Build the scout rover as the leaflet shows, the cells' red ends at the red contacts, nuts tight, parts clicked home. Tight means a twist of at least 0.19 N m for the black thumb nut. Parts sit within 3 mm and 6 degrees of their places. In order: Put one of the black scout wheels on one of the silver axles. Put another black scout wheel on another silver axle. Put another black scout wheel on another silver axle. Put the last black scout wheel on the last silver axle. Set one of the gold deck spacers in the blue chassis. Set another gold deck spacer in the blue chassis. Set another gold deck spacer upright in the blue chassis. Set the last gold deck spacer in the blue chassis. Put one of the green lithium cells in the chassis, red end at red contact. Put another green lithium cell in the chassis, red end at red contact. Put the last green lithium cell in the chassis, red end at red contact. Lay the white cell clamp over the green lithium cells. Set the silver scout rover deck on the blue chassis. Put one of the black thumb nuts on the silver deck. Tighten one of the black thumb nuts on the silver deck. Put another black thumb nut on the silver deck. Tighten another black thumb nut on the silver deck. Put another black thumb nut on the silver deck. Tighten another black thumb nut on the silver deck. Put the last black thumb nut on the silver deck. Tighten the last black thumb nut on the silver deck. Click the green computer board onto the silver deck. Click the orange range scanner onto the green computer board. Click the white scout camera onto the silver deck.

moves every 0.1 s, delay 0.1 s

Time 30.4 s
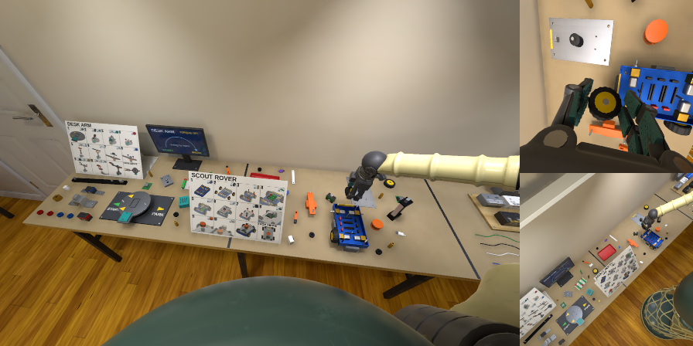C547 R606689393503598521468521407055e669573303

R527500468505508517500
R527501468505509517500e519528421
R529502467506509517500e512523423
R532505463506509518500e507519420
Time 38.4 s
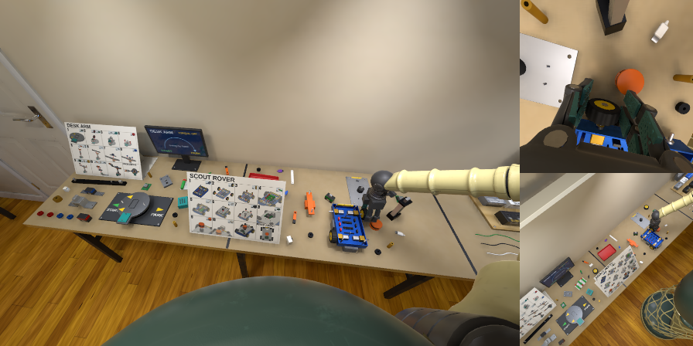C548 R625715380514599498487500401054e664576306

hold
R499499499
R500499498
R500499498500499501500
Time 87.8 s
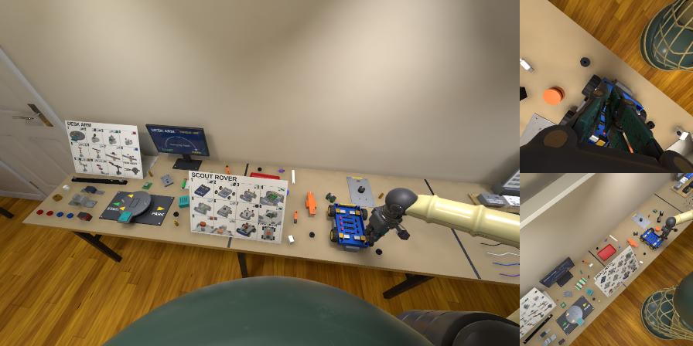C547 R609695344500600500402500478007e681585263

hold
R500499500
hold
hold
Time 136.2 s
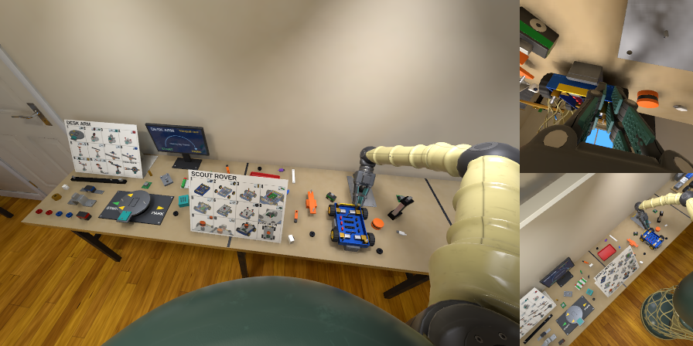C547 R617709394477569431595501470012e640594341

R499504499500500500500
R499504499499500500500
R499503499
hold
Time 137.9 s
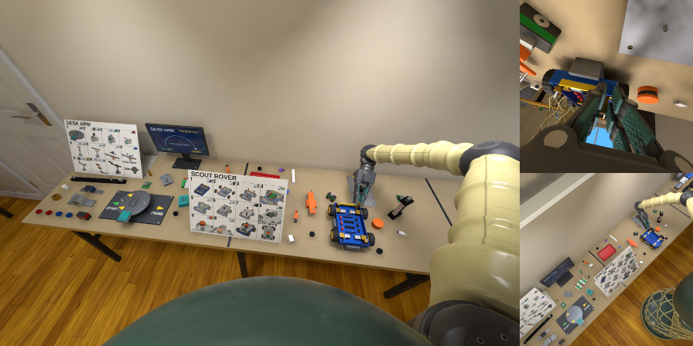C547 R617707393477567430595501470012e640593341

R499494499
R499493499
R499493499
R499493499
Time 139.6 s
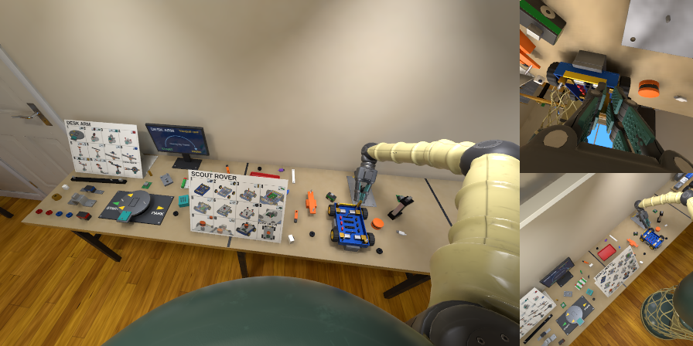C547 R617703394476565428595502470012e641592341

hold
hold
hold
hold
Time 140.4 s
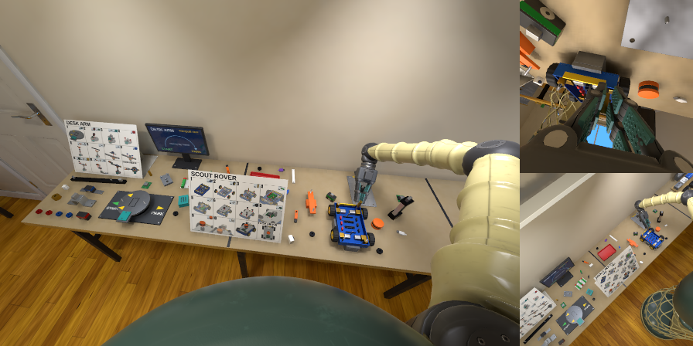C547 R617704393476566429595502470012e641591340

R500504499
R500505499
R500505499
R500505499
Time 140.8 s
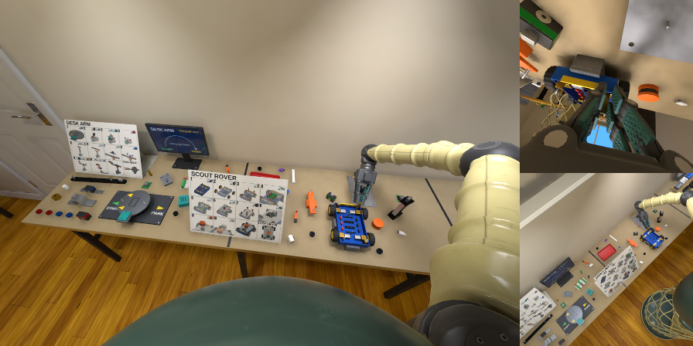C547 R617706393476566429595502470012e641593340

R500505499
R500505499
R500504499
hold
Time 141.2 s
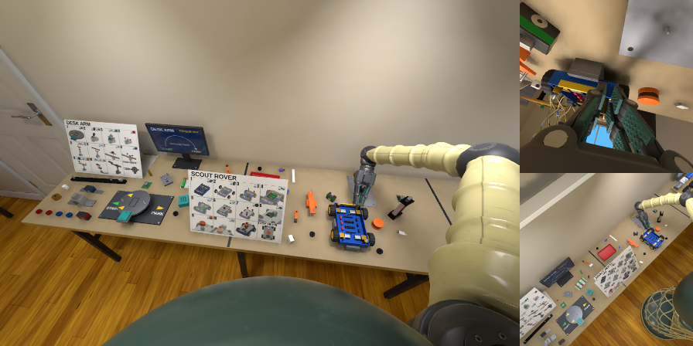C547 R617708393476566429595502470012e640594341

hold
R500499499500499500514
R500499499499499500506
R500498499
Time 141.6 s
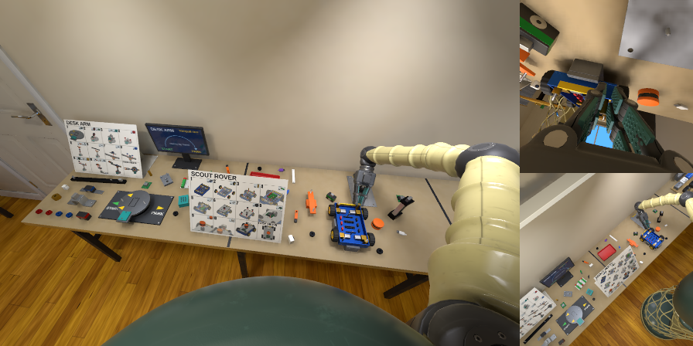C547 R617709393476566429595502470017e640594341

R499498499500500500500
hold
hold
hold
R499499499
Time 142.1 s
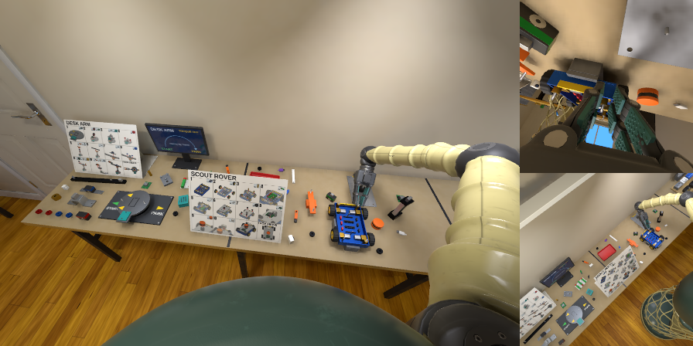C547 R617708393476566429595502470018e639594341

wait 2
R499487500
R495475502
R481469506501503499500
R465472511503507499512
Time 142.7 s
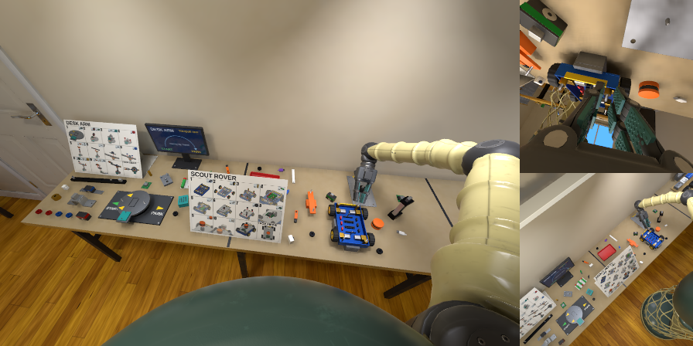C547 R615702394476566429595502469018e641591340

R451480516504511498500
R442488520505515497500
R439493521507518497500
R439493522508520496500
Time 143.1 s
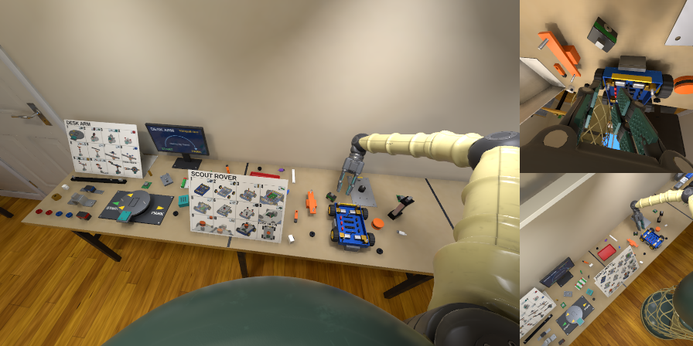C547 R594694401467572439588501453030e641586340

R439492522507521495500
R438492522507523494500
R439493521508524493500
R440493521507524492500
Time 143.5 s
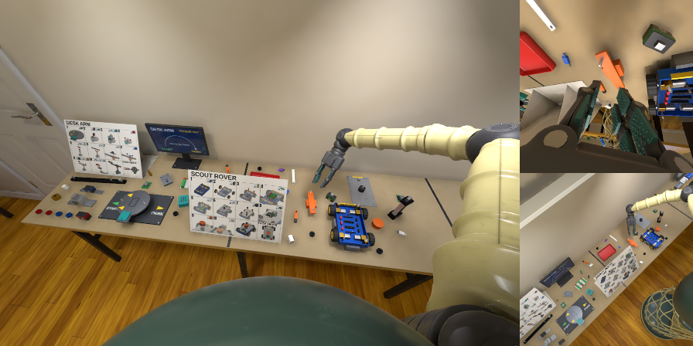C547 R567691411457581460569500427030e639582343

R441493521506524492500
R441493520506525491500e475474519
R441493520506525490500
R440492521504525490500
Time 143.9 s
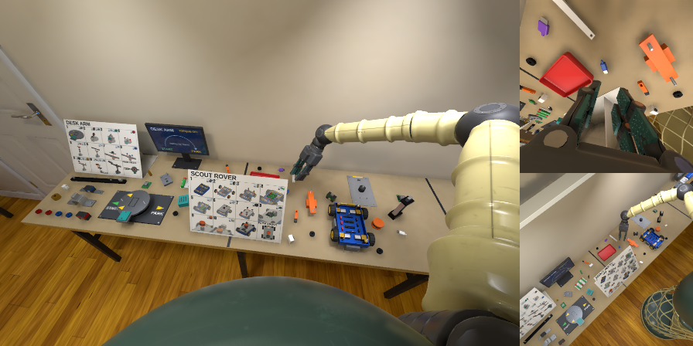C547 R541688420459589483538500408030e630573350

R440492523503525490500
R441494524502524490500
R441494524501522490500
R441493522501521490500e431480524
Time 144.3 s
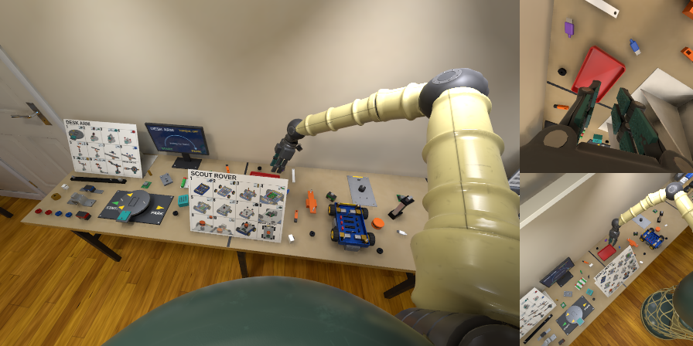C547 R516685430469595498503499400030e607560363

R441493522500520491500
R443495520499519492500
R442495520499518492500
R445494519499515493500
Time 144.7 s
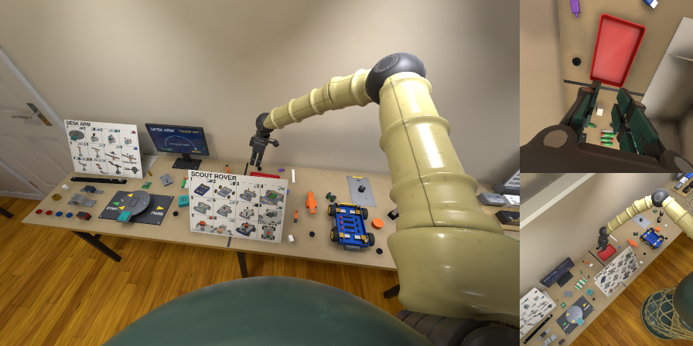C547 R490683439482598504474499404030e577555372

R456495514499511495500
R470496509500507497500e464501501
R486498504e481499500
R496499501
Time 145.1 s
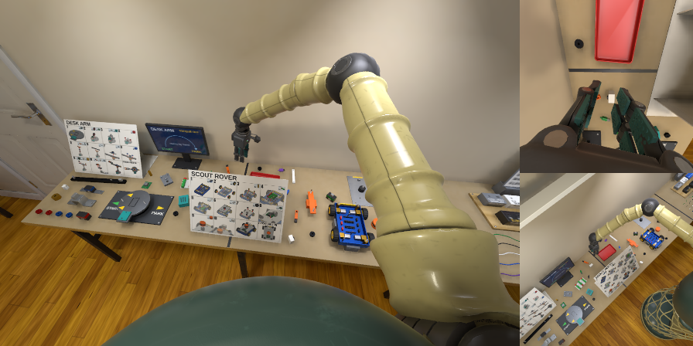C547 R474681445490599504460500408030e553556375

hold
R499500500500500500500
hold
hold
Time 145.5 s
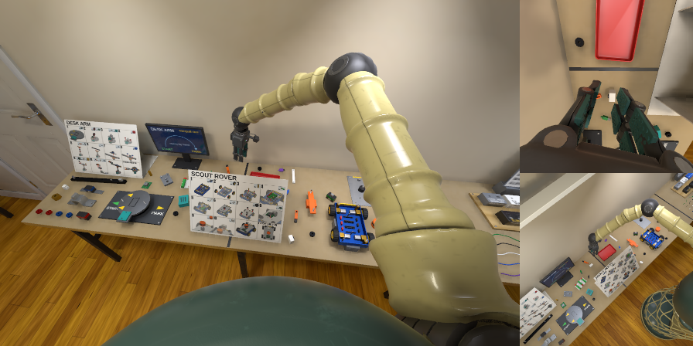C547 R473681445490599505460500409030e552556375

B500500505
B500500515
B500500527
R497500499 B500500538
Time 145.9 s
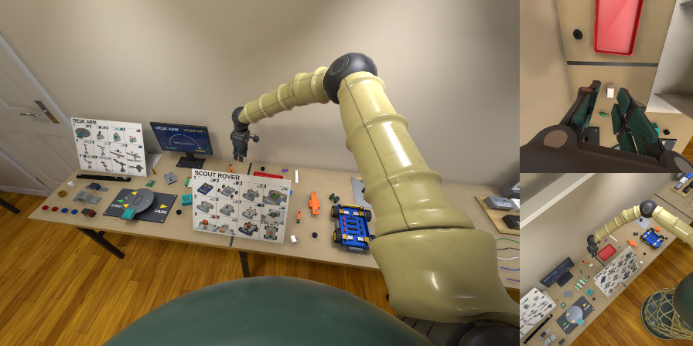C547 R473681445489599505460500409030e553556374

B500500548
R498499499 B500500558
B500500565
R498500500 B500500571
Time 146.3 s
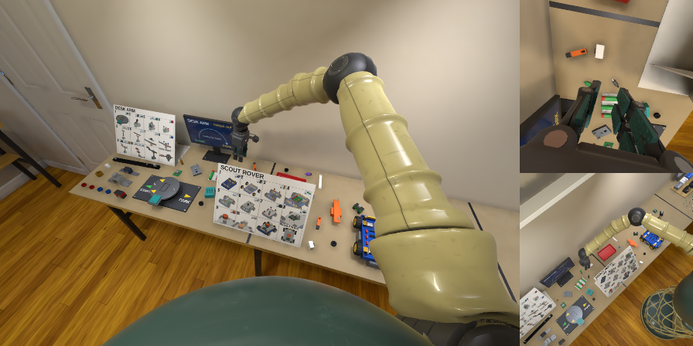C547 R473681445489599505460500409030e555556373

B500500575
B500500577
B500500577
B500500576
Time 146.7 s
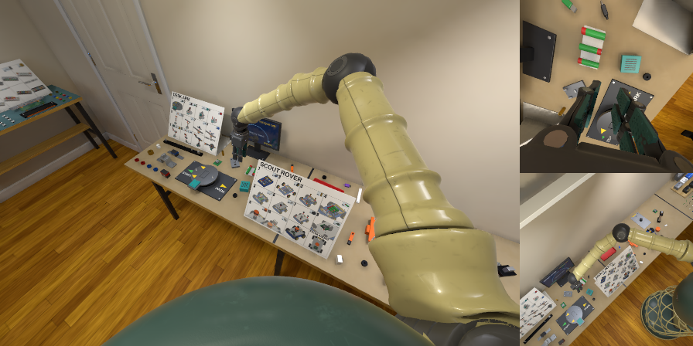C547 R472681445490599505460500409030e556556373

B500500573
B500500567
B500500560
B500500550
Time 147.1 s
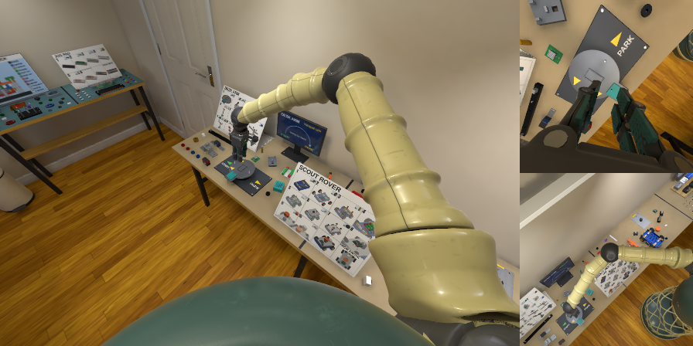C547 R473681445490599505460500409030e555556373

B499500541
R502499500 B499500530
B500500518
R502499500 B501500507
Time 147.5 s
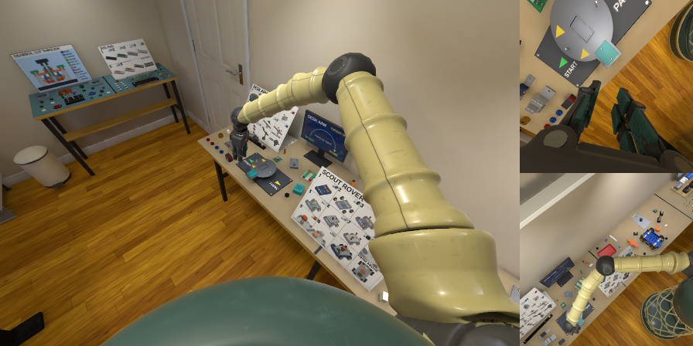C547 R473681445490599505460500409030e552556374

R503500500 B506500501
R502500500 B515500499
B525500499
B534500499
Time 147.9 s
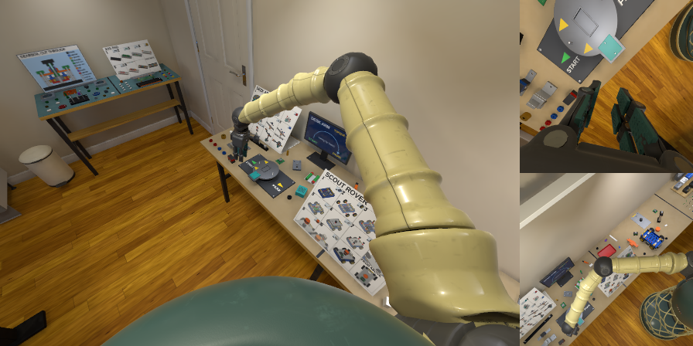C547 R473681445490599505460500409030e552556374

B542500499
B548500499
B552500499
B554500500
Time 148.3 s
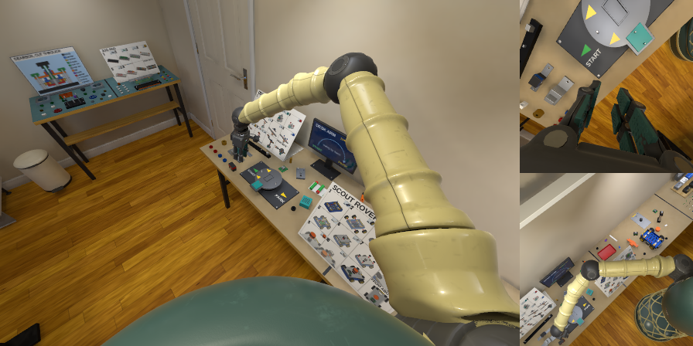C547 R473681445490599505460500409030e552556372

B554500500
B552500500
B548500500
B542500500
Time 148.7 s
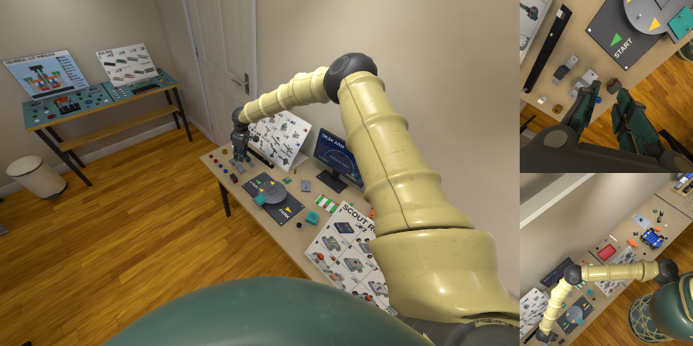C548 R473681445490599505460500409030e552556371

B534500500
B524500500
B514500500
B505500498
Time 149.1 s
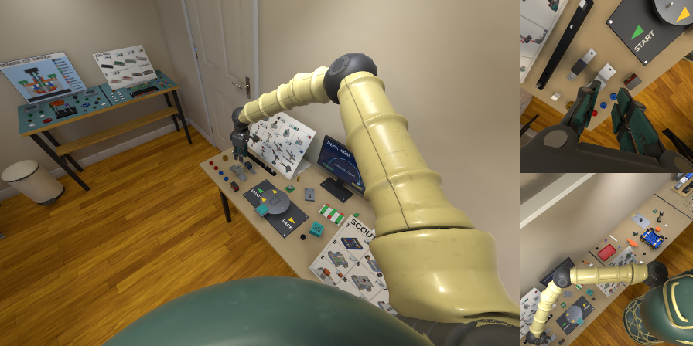C548 R473682445490599504460500409030e552556373

B501500487
B500500471
R503500501 B499500455
B499500444
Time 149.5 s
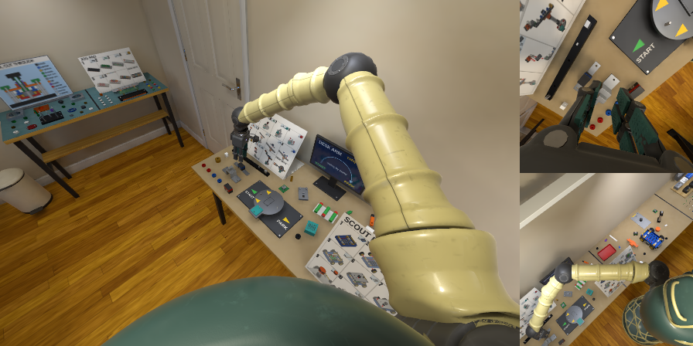C547 R474681445490599505460500409030e549556375

R503499499 B500500437
B500500435
B499500439
B499500448
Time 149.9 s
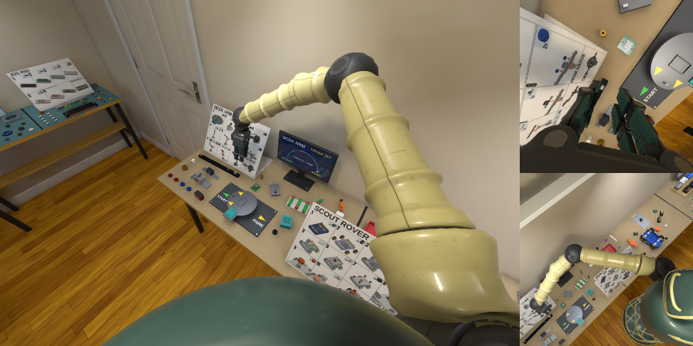C547 R474681445490599505460500409030e549556376

B500500462
R498500500 B500500479
R496500500
hold
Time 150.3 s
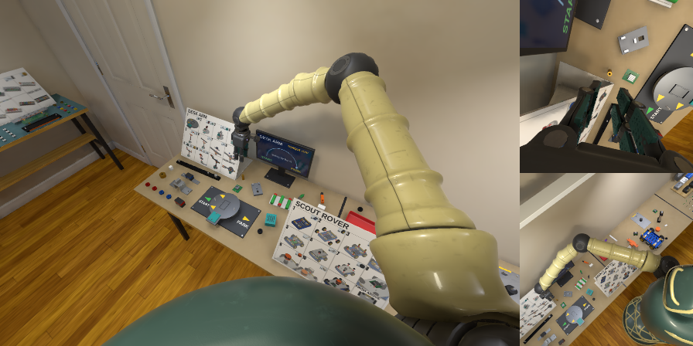C547 R473681445489599505460500409030e552556375

hold
hold
R500500500
hold
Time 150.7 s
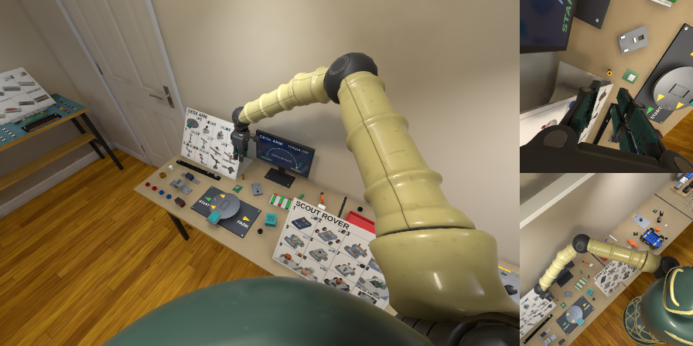C547 R473681445490599505460500409030e552556375

hold
hold
hold
hold
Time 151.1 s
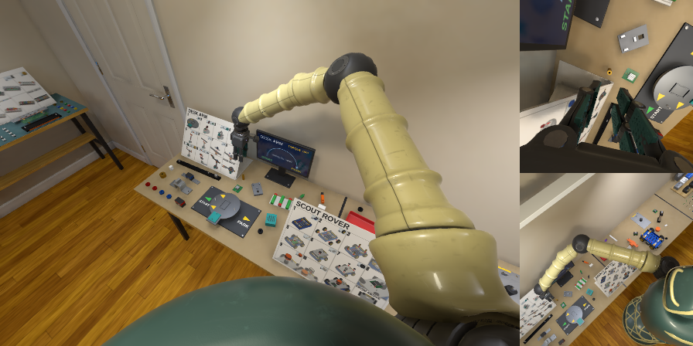C547 R473681445490599505460500409030e552556375

R502492498500502499500
R503488496499504498500
R503504495499507498500
R503528496498509497500
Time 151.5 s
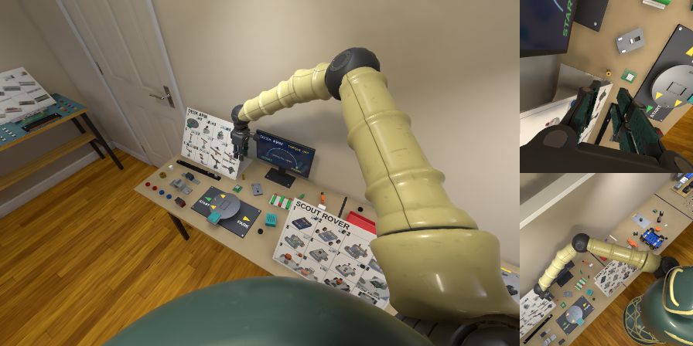C547 R474678444491600505456500410030e552553374

R502548499497513495500
R501555502496515494500
R499546500497511496500e474534502
R499531500499506498500e483523500
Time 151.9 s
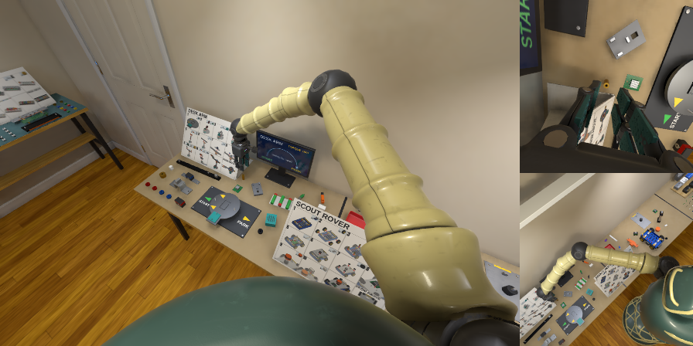C547 R475699443499600500439499420030e544565375

R499514500e492511500
Re498503500
hold
hold
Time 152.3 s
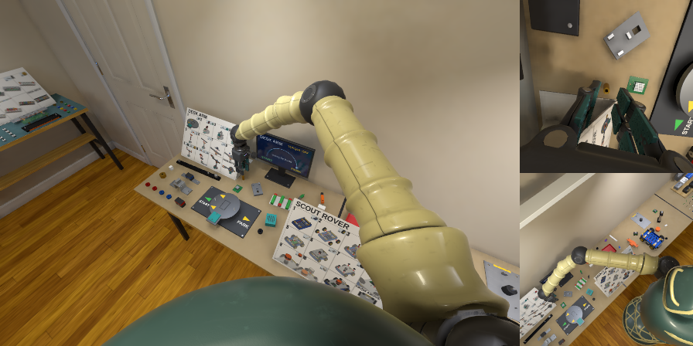C547 R475705444500600500437500422030e539572376

R500508500501500500496
R500517500
R499521499
R499519500
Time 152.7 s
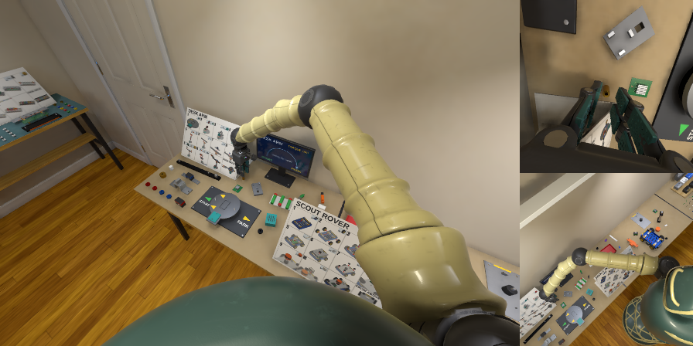C547 R475710444500600500437500422026e538575376

R500514500
R500508499
R500503499
R500502499
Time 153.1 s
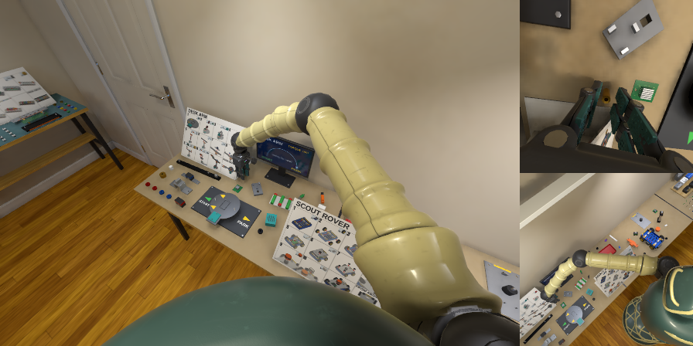C547 R475715444500600500437500422026e537580375

hold
R500500500500500500474
R500500500
hold
